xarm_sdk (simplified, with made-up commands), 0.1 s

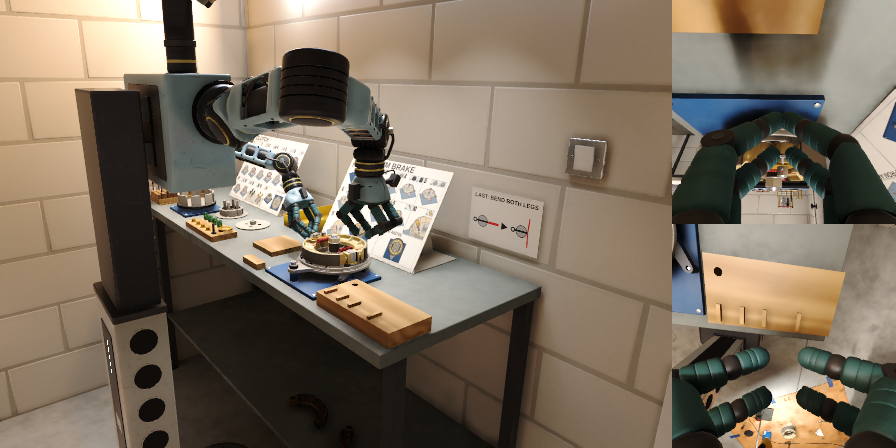R 301 -333 201, 0 0 -100, 18 -98 0, 20, tips 19 -18 109, 19 18 109, -19 18 108, -19 -18 109. L 428 108 78, 2 -57 -82, 100 5 0, 0, tips 19 4 130, 19 -7 130, -19 -11 131, -19 9 132. Base. Camera -309 -1103 527, 54 79 -29, 82 -57 0
right.set_servo_cartesian([300.7, -333.3, 201.1, 179.8, 0.0, 10.1])
right.set_gripper_position(149)
right.move_thumb(18.5, -18.0, 109.5)
right.move_index(18.6, 17.9, 109.0)
right.move_middle(-18.6, 17.5, 108.5)
right.move_ring(-18.6, -17.6, 108.8)
left.set_servo_cartesian([428.3, 107.6, 78.1, -179.8, 35.0, 92.8])
left.set_gripper_position(0)
left.move_thumb(18.7, 4.0, 130.2)
left.move_index(18.6, -7.2, 130.3)
left.move_middle(-18.6, -11.0, 131.0)
left.move_ring(-18.6, 8.7, 131.5)
base.move(0.0, 0.0, 0.0)

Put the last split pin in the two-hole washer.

right.set_servo_cartesian([300.8, -333.4, 201.0, 179.8, 0.0, 10.1])
right.move_thumb(18.5, -18.4, 109.5)
right.move_index(18.6, 18.2, 109.0)
right.move_middle(-18.6, 17.1, 108.2)
right.move_ring(-18.6, -17.2, 108.5)
left.set_servo_cartesian([429.1, 105.0, 82.0, -179.7, 34.9, 92.9])
left.move_thumb(18.7, -2.9, 126.8)
left.move_index(18.6, 4.6, 124.6)
left.move_middle(-18.6, 3.0, 125.0)
left.move_ring(-18.6, -6.2, 124.6)
base.move(-0.1, -0.1, 0.0)
